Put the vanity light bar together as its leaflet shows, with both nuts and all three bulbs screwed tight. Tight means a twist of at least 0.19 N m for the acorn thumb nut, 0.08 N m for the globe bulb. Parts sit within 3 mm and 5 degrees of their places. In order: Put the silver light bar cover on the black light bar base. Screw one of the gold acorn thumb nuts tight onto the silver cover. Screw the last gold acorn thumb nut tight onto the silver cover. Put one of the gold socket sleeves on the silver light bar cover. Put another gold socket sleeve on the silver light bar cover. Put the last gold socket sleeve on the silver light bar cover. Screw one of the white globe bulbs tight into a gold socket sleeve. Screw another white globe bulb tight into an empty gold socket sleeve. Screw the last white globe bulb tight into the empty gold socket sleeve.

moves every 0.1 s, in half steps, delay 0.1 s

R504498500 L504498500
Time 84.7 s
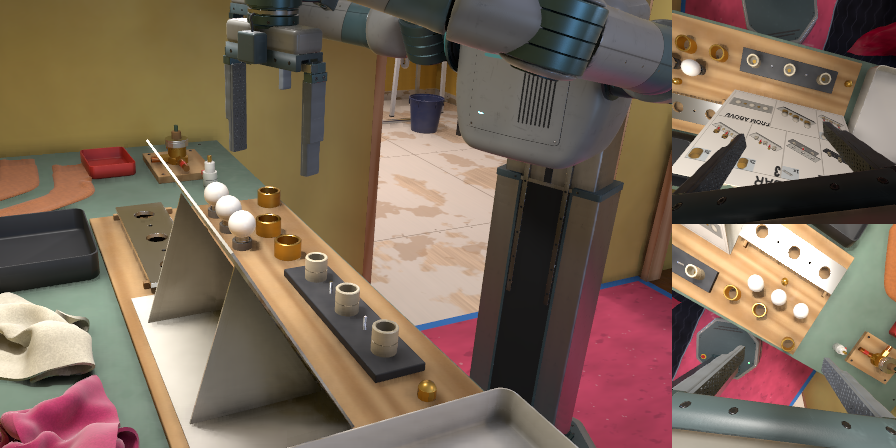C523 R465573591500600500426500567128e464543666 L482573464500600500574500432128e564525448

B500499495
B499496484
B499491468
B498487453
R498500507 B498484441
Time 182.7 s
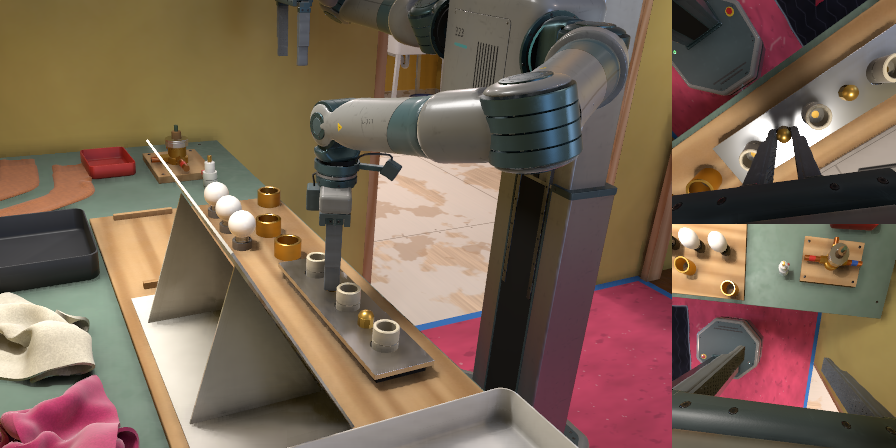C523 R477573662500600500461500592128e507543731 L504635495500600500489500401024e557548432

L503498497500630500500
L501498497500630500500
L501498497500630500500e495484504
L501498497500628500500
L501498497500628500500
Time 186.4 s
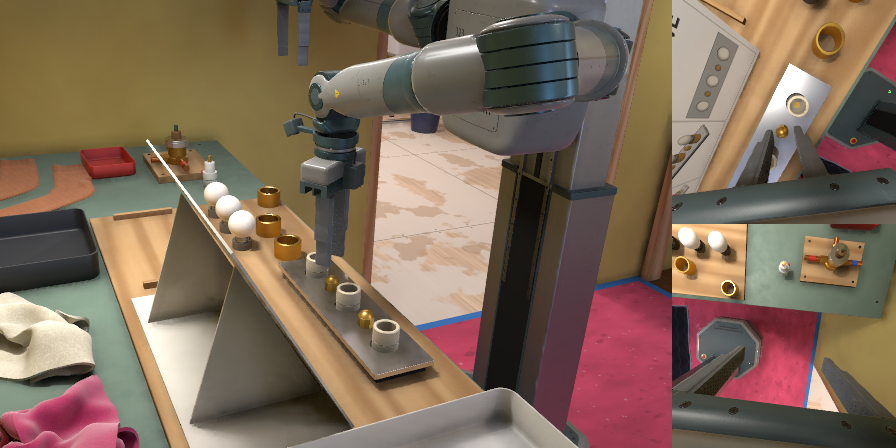C523 R477573662500600500461500592128e507543731 L502623498500600500547500588034e553532434

L447468611499486498536
L442486620502488499500
L444504619502488499500e397500591
L450520612501486502500
L459536596501486502500
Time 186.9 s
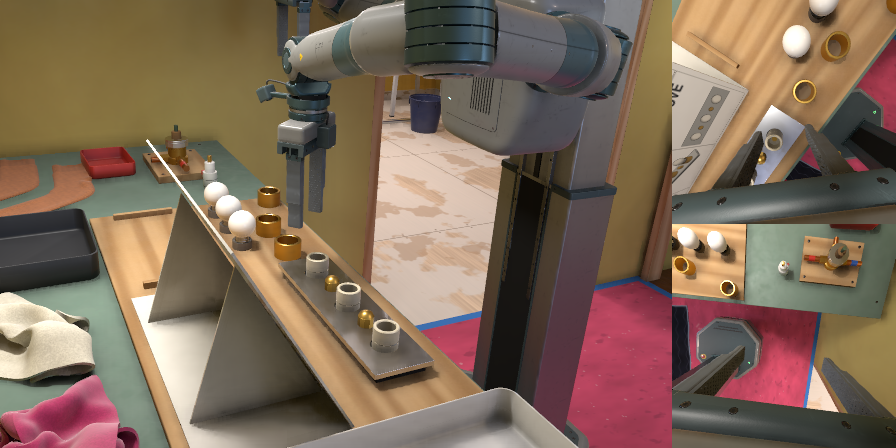C523 R477573662500600500461500592128e507543731 L491616521501600500538500592070e532527451

L468552574501486502500
L477556547501488502500
L487548522501488502500
L495532508
hold
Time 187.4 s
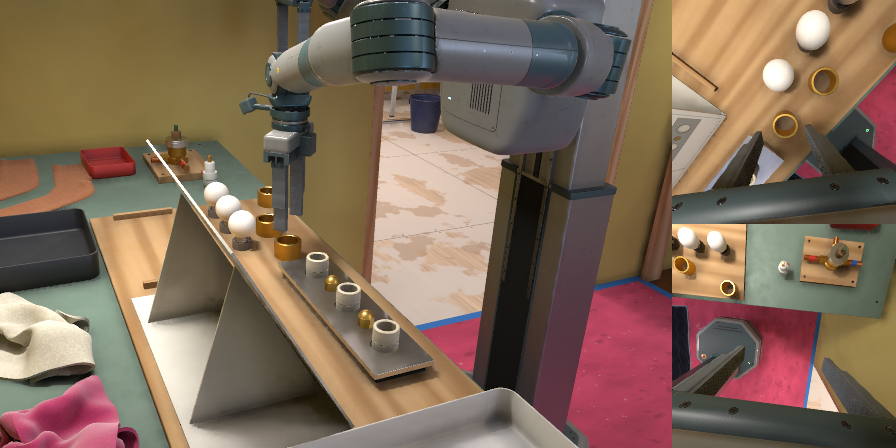C523 R477573662500600500461500592128e507543731 L483626536501600499529500596070e520533464

L502504499501498502500
hold
hold
hold
L504510499
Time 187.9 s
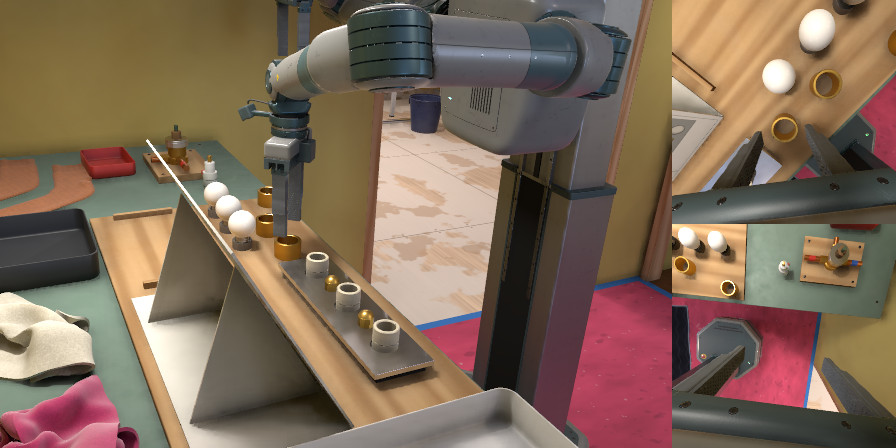C523 R477573662500600500461500592128e507543731 L483628537500600500527500596070e519535464

L504524499
L506544498
L504556499e492534507
L504556499
L503544497500500500500
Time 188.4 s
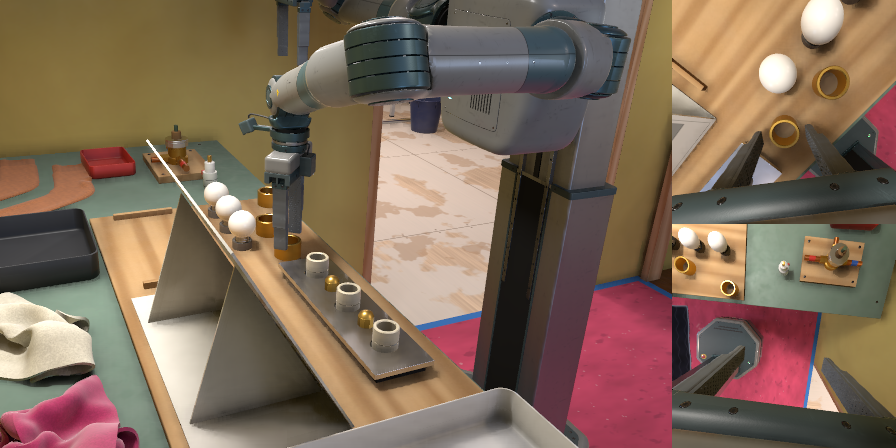C523 R477573662500600500461500592128e507543731 L483636536500600500527500596070e519539464

L504526499
hold
hold
L502498499500500500476
hold
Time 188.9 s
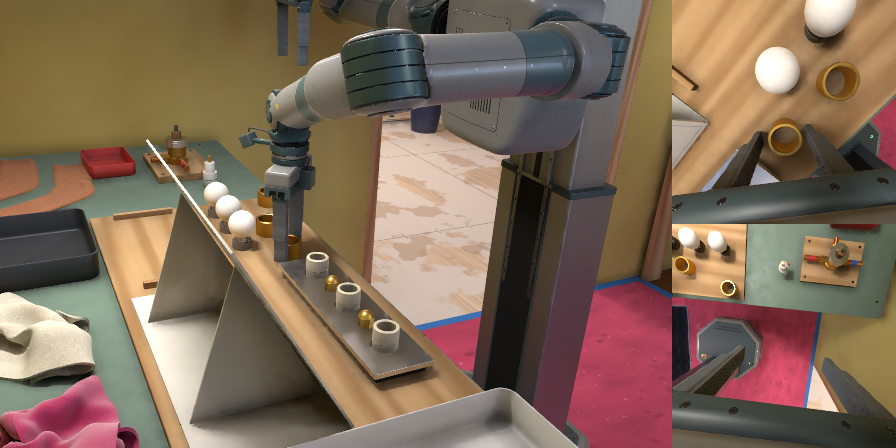C523 R477573662500600500461500592128e507543731 L484640536500600500527500596069e518542465

hold
L502498499500500500494
L502496499
L502488499
L501476502
L501454502
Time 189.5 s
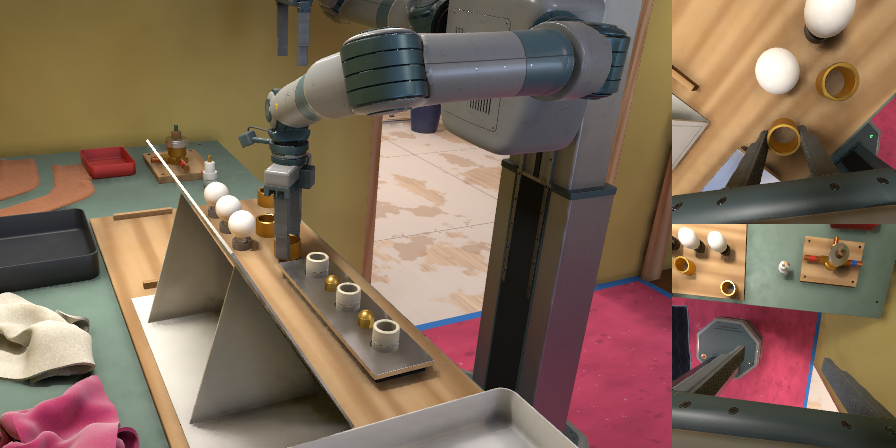C523 R477573662500600500461500592128e507543731 L483640536501600500527500596049e518542465

L502438499
L504438499
L504452499
L504472499
hold
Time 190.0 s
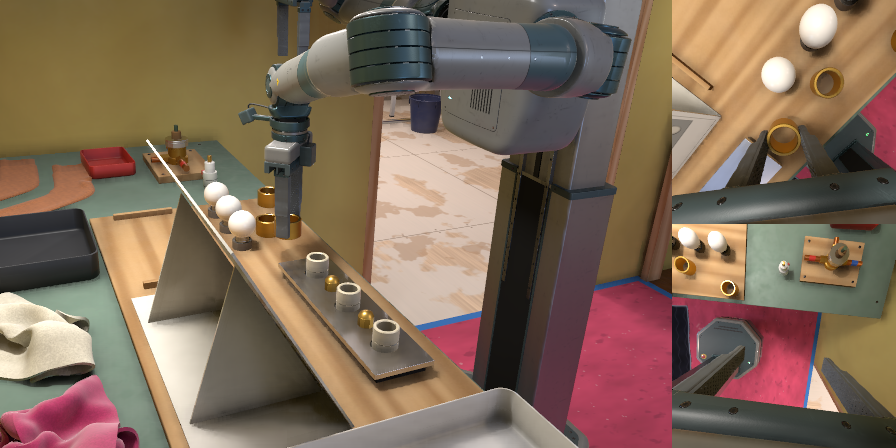C523 R477573662500600500461500592128e507543731 L483629536500600500527500596049e519536464

hold
hold
L504488494501492502500
L508478486501482502500
L520468463500470500500e526476471
L535468438500462500500e544472452
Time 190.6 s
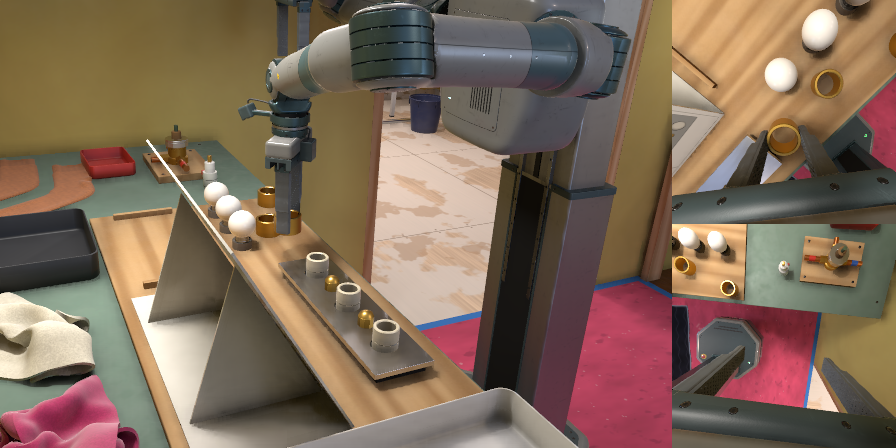C523 R477573662500600500461500592128e507543731 L483627536500600500523500597049e520534463

L548474412500456500500e567476428
L557482396500454500500e582488416
L563488383499454498500e596494409
L564488378499454498500e604494412
L564490374499452498500e614496415
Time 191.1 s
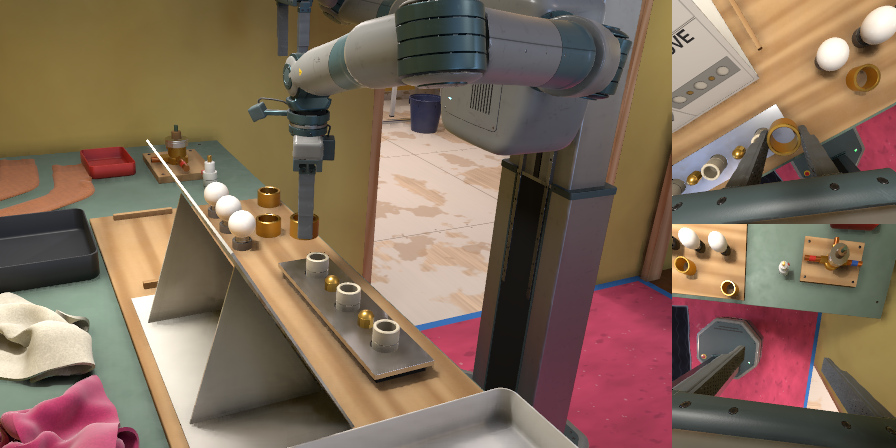C523 R477573662500600500461500592128e507543731 L493622518500600500492500600049e535530448

L562492375500452500500e618502422
L562496373500452500500e623502429
L562500375500454500500
L564500374499454498500
L565496376497454499500
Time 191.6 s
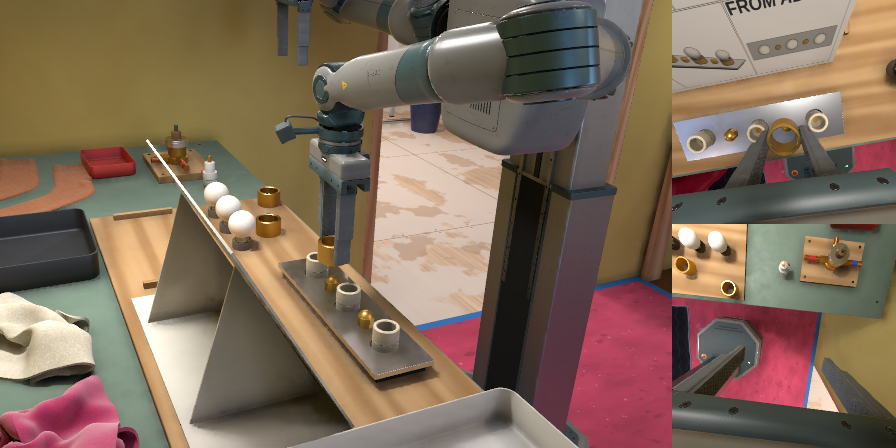C523 R477573662500600500461500592128e507543731 L506621491500600501458499591049e561530430

L567494375497452499500
L567496375497452499500e629512467
L561506383500452500500
L552514400500454500500
L536518429500462500500
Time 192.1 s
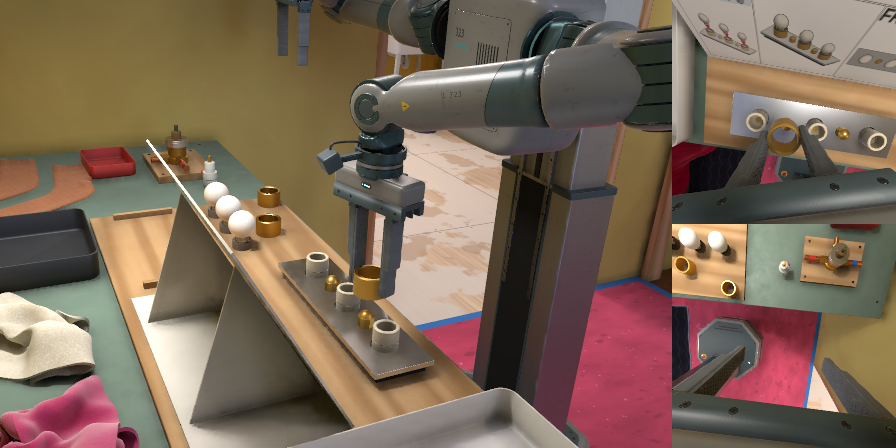C523 R477573662500600500461500592128e507543731 L519621464500600500429500570049e590533422

L522518456497470499500
L509512479497482499500
hold
hold
hold
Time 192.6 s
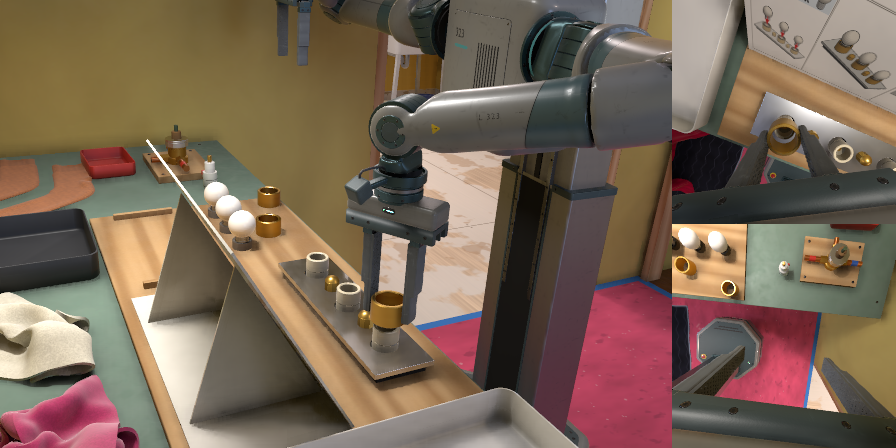C523 R477573662500600500461500592128e507543731 L524624454500600500416500554049e599536420

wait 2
L498504501
L496510501
L499518503
L501522502
L503528501
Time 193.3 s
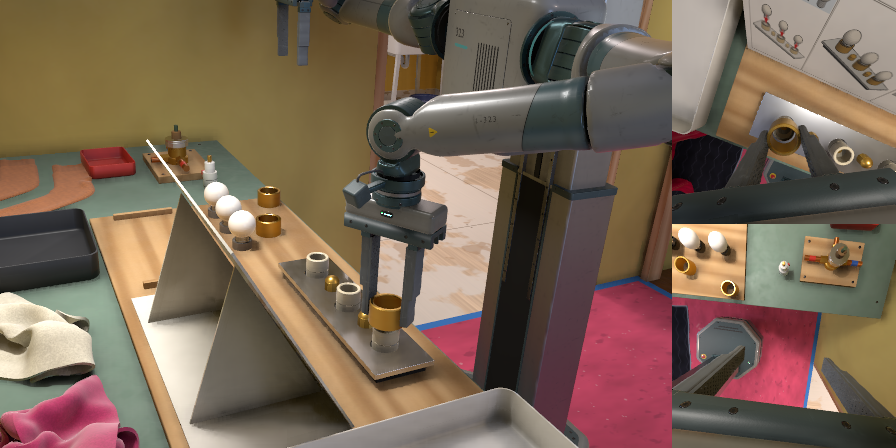C523 R477573662500600500461500592128e507543731 L523626455501600500416501554049e598537420

L502532499
L503534501
L503534501
L501526502e492504501
Re497500499 L501520502e492502501
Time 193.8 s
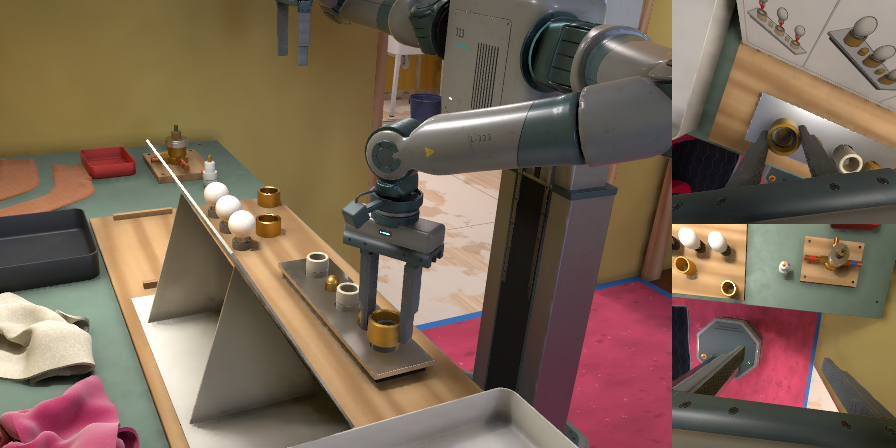C523 R477573662500600500461500592128e507543731 L523633455501600500416501554049e596539420

Le492500501
hold
hold
hold
L502504499500500500514
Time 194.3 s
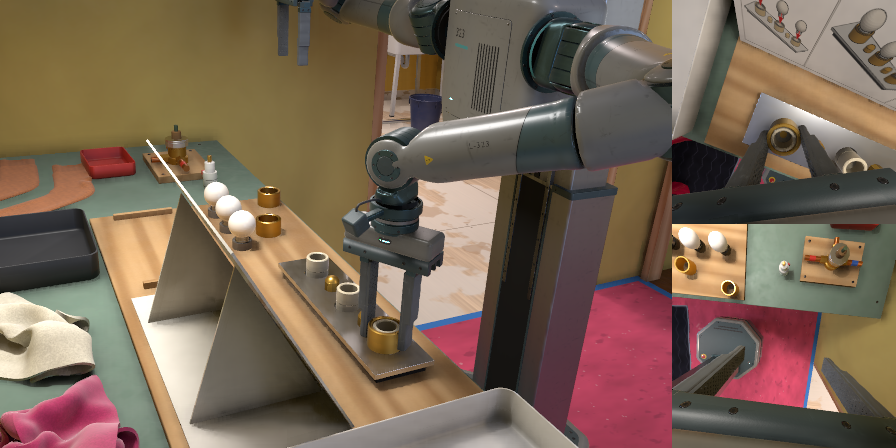C523 R477573662500600500461500592128e507543731 L523635455500600500416500554049e596539420

L502504499500500500513
hold
hold
L503496501
L501486502
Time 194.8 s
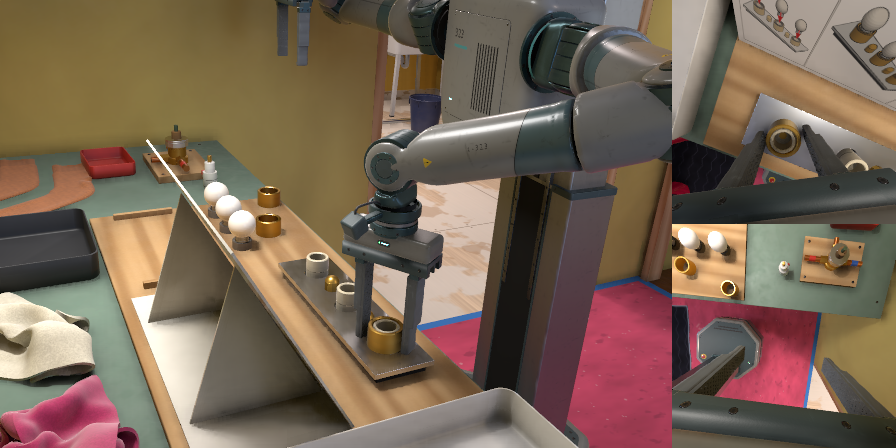C523 R477573662500600500461500592128e507543731 L523636455501600500416500554062e595540420

L501474502500504500500
L502450506500506500500
L502426512500508500500
L493412526501506502500
L481412546500506500500e469456507
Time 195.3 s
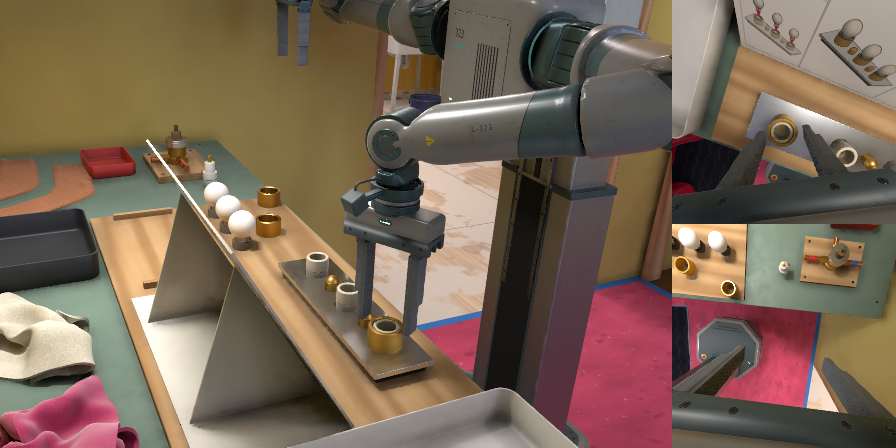C523 R477573662500600500461500592128e507543731 L523627456500600500418500557062e597538420

L466432570500508500500
L458452593499508498500
L451478610500508500500
L446492620500508500500e372476535
L445500623e367480543
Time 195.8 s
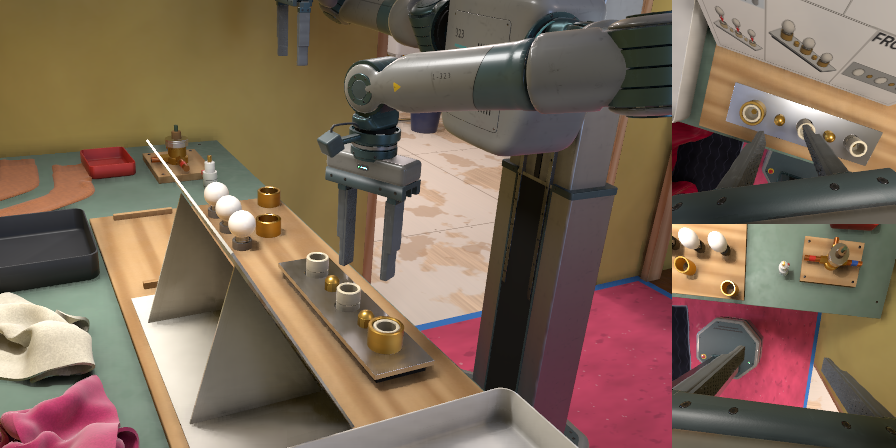C523 R477573662500600500461500592128e507543731 L515615473500600499421501561062e584530423

L443500622502508499500e369482549
L442502620502508499500e372488556
L438500619503508501508e374494564
L439498623501508502500e374492574
L442496624501506502500e382492578
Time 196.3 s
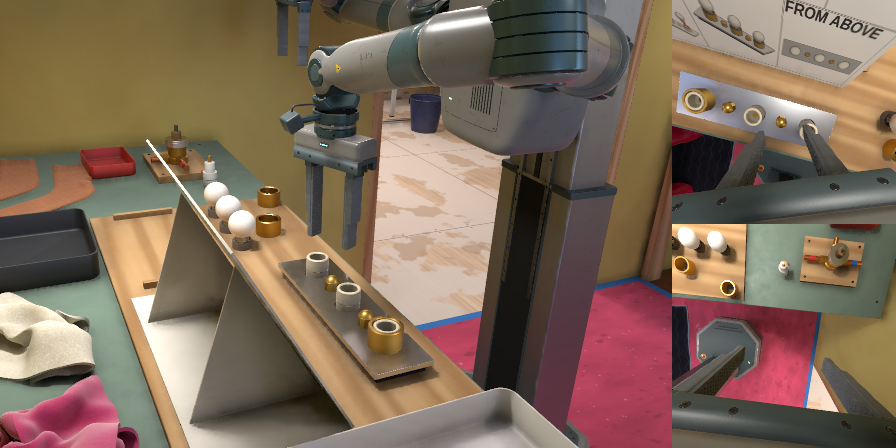C523 R477573662500600500461500592128e507543731 L502616499501600499425501566070e556526434

L444496625501508502500e386494585
L445494621503508501500e395496590
L446498620503508501500
L446500620501506502500
L449504621501508502500
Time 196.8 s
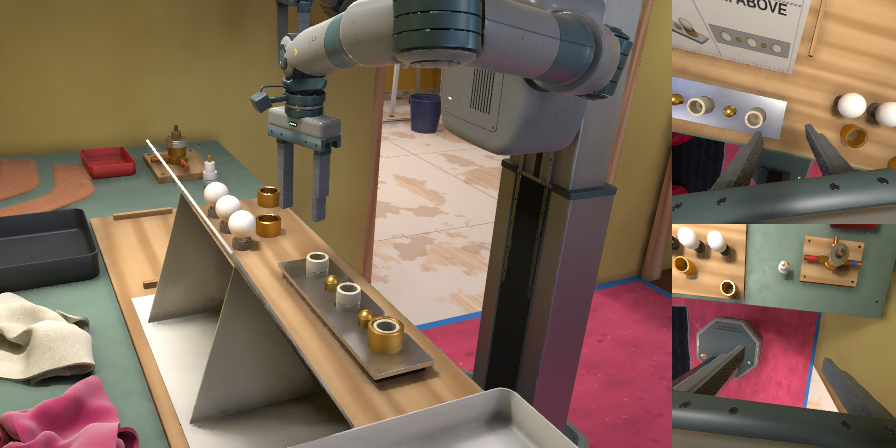C523 R477573662500600500461500592128e507543731 L489615525501600500428501570070e531524452

L449504621501508502500e417510605
L449504621503508501500e424512607
L449504617501508502500e432512609
L454512607501508502500e441520601
L459520592501506502500e452522590
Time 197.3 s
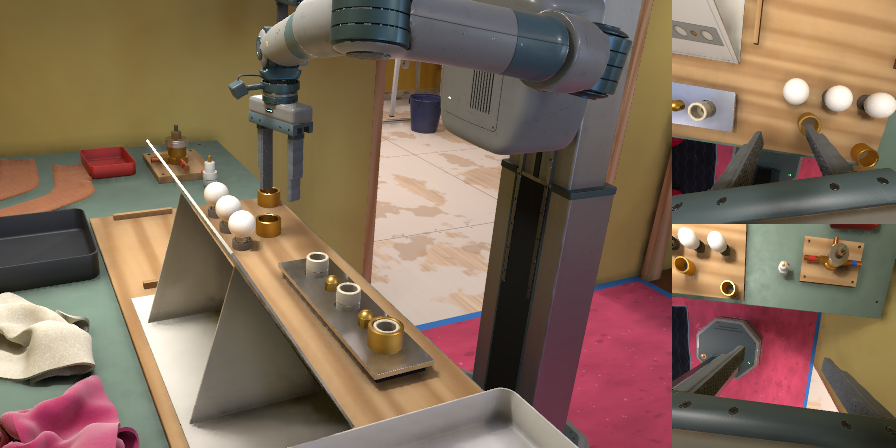C523 R477573662500600500461500592128e507543731 L477616551501600499432501574070e514526475

L472526562501506502500
L483526534501506502500
L492518514
L500510504
hold
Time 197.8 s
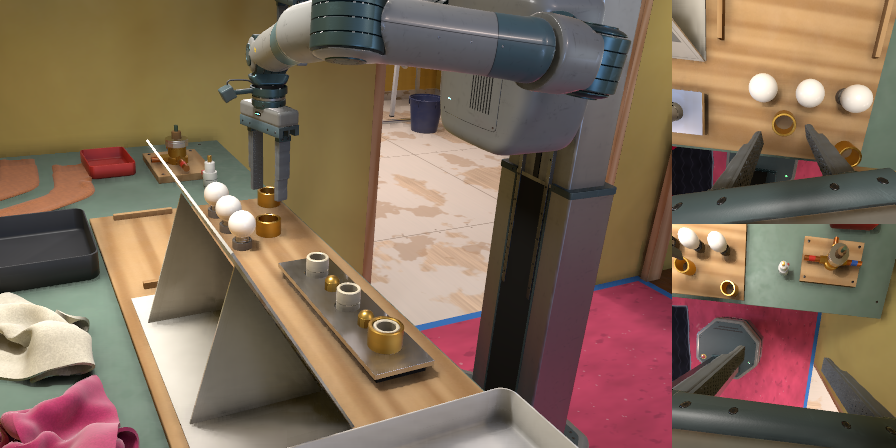C523 R477573662500600500461500592128e507543731 L472622562500600499436501576070e507530488

hold
hold
L501508497
L503520497
L504544499
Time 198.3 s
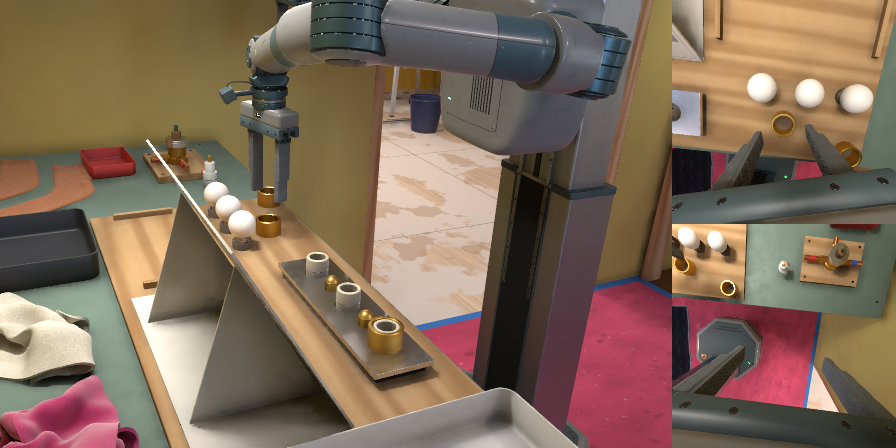C523 R477573662500600500461500592128e507543731 L472623562500600500436500577070e507531488

L504564500
L503574503
L501570504
L501556502e493538511
Re497502499 L503540501e495524508
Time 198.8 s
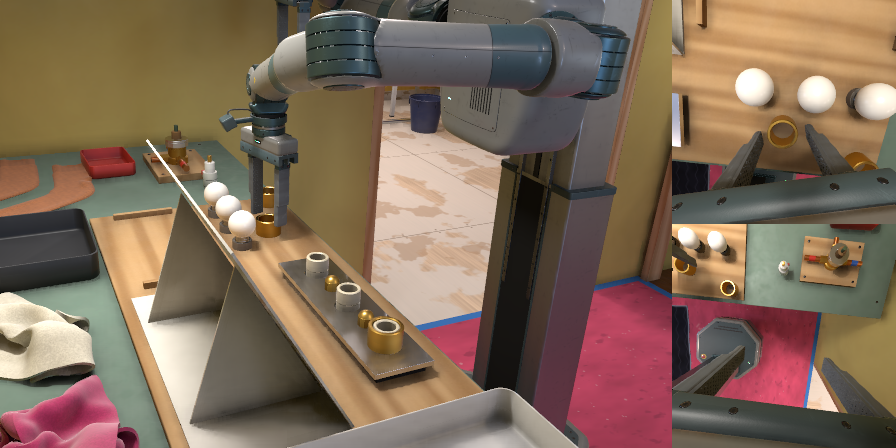C523 R477573662500600500461500592128e507543731 L472636562500600499436501576070e505540489

L502522499
hold
hold
L502498499500500500476
hold
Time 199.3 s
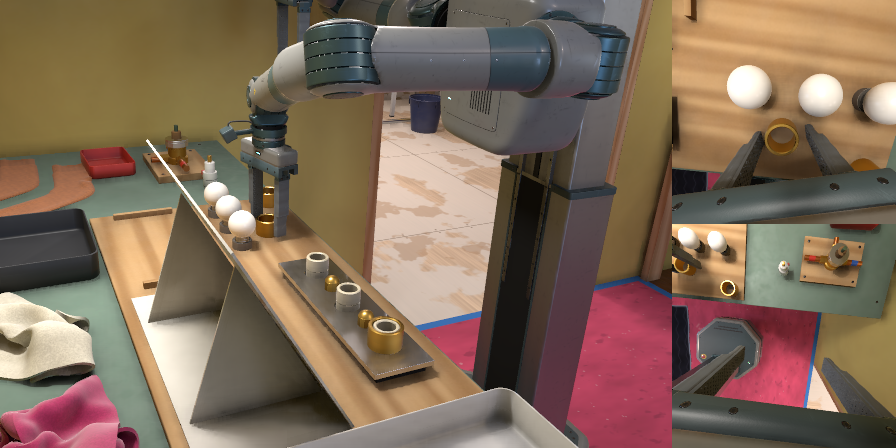C523 R477573662500600500461500592128e507543731 L472640563500600500436500577070e505543490

hold
L502498499500500500493
L502496499
L504486499
L503472497
L503452497
L501438497
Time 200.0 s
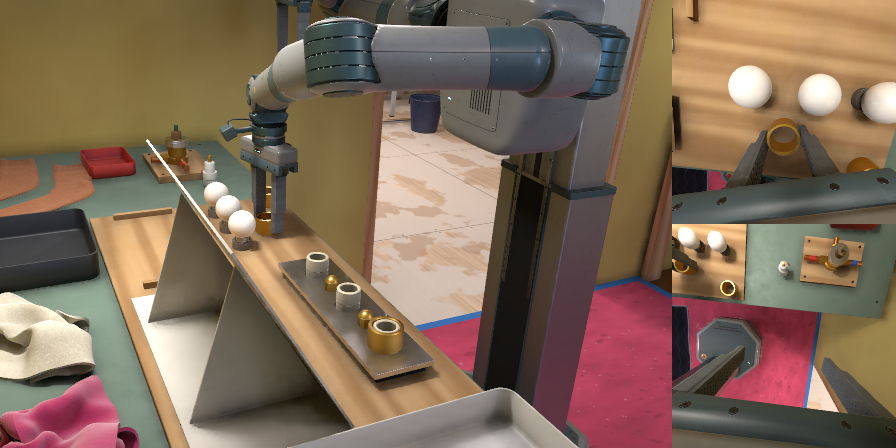C523 R477573662500600500461500592128e507543731 L472639563500600499436501577050e505542490

L502440499
L504450499
L504470499
hold
hold
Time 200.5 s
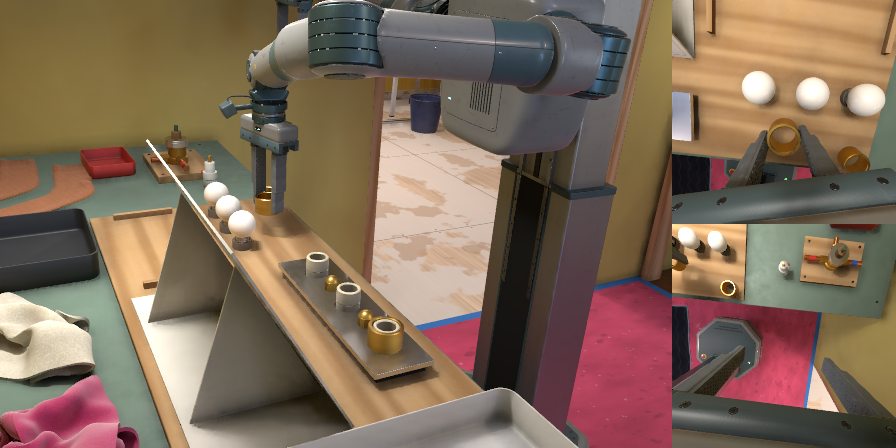C523 R477573662500600500461500592128e507543731 L472628562500600499436500577050e506536489

hold
L504492492500498500500
L508486482500496500500e507488485
L519482459500494500500e518482461
L531480435500492500500e529478440
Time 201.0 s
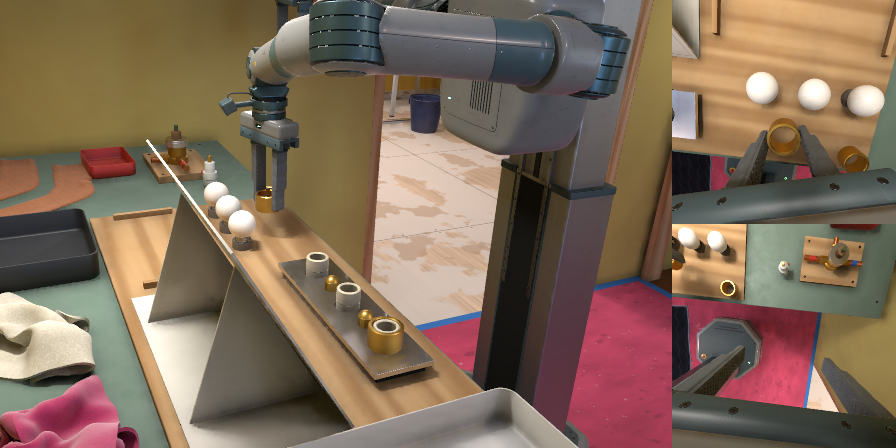C523 R477573662500600500461500592128e507543731 L472627561500600499435501576050e506535488

L543484409500490500500e543480416
L554486393502490499500e557482400
L561488382502490499500
L564490378499490498500
L562490379499490498500
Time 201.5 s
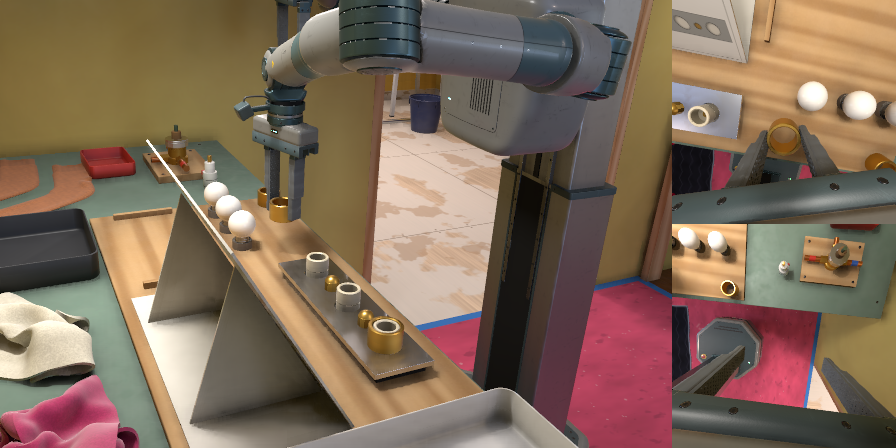C523 R477573662500600500461500592128e507543731 L482624540500600501429499571050e516530470

L561490382497490499500e580490406
L561492383500488500500e589490407
L566494384499488498500
L565496382499490498500
L562496381499490498500
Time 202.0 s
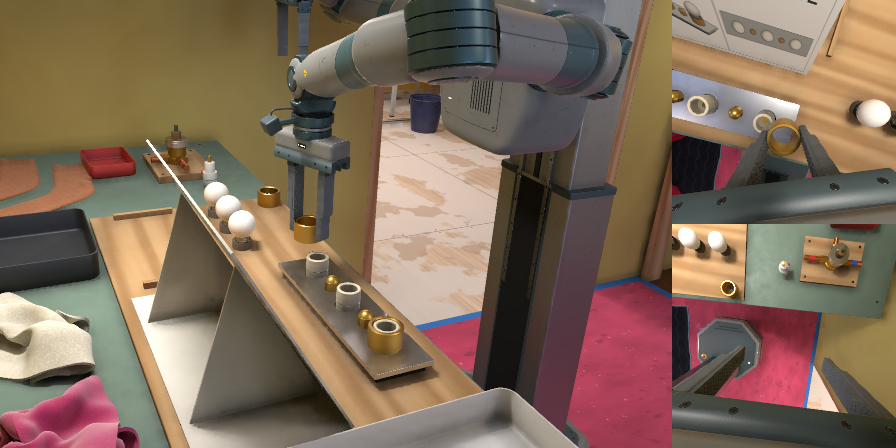C523 R477573662500600500461500592128e507543731 L495622515500600500424500565050e535528448

L561496377500490500500e616500423
L559496378500490500500
L556500387498490501500
L549504403497490499500
L536510431497492499500
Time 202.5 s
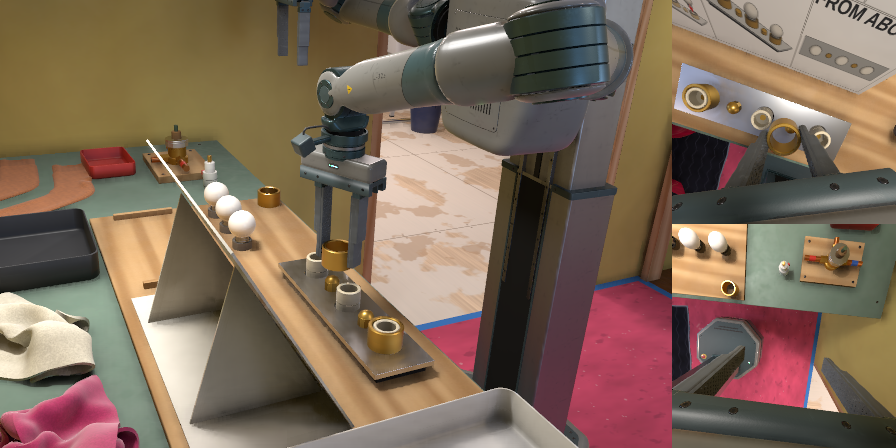C523 R477573662500600500461500592128e507543732 L507622490500600500419500559050e560529431

L522514456499494498500
L511510477500496500500
L505504490
hold
hold
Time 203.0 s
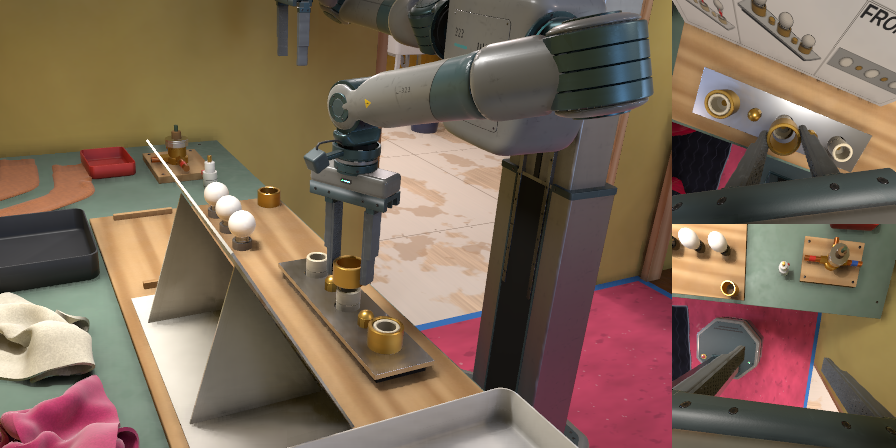C523 R477573662500600500461500592128e507543731 L511624482500600500417500556050e570531427

L504504499
L504510499
L504518499
L502522499
L502530499
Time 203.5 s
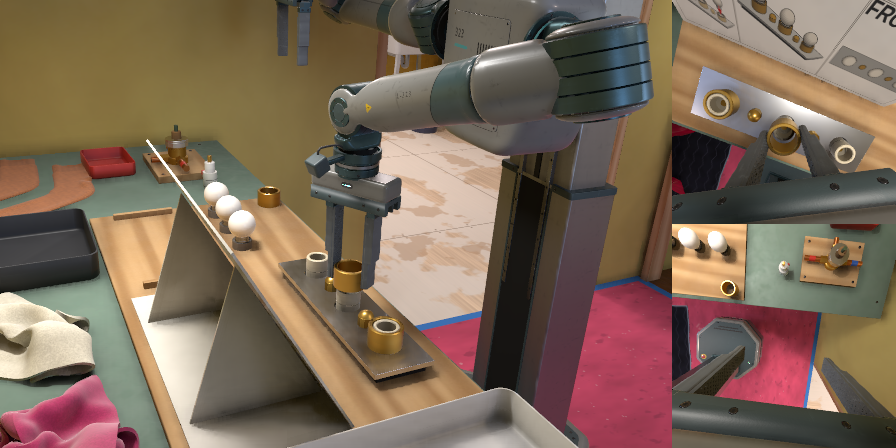C523 R477573662500600500461500592128e507543731 L511626482500600500417500556050e570532427

L502534499e490514502
L502536499
L501534497
L502528499
L502520499
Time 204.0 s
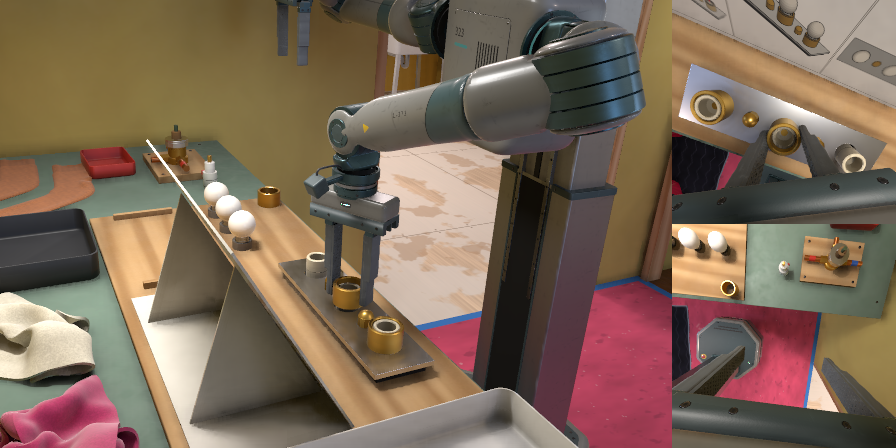C523 R477573662500600500461500592128e507543732 L511634482500600500417500556050e568536427

hold
hold
hold
hold
L502506499500500500514
L502506499500500500512
